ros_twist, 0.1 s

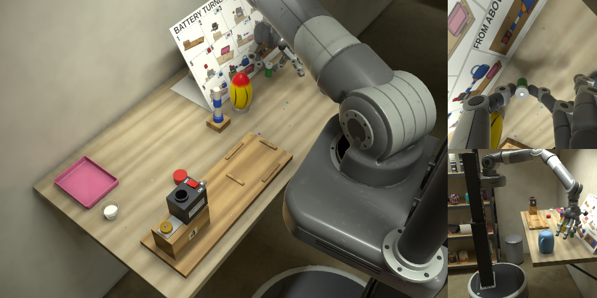R 518 -507 73, 1 -1 -100, -91 -42 -1, 20, tips 0 -24 175, 30 106 171, 0 20 178, -30 107 170. Base. Camera 2 567 1056, 36 -53 -77, -85 -52 -3

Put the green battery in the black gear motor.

twist: {linear: {x: -0.001, y: 0.003, z: 0.003}, angular: {x: 0.00, y: 0.00, z: 0.00}}
gripper: {position: 0.005}
thumb: {thumb_x: 0.000, thumb_y: 0.000, thumb_z: 0.000}
index: {index_x: 0.000, index_y: -0.020, index_z: 0.014}
middle: {middle_x: 0.000, middle_y: 0.000, middle_z: 0.000}
ring: {ring_x: 0.000, ring_y: -0.024, ring_z: 0.014}
cmd_vel: {linear: {x: 0.000, y: 0.000}, angular: {z: 0.00}}
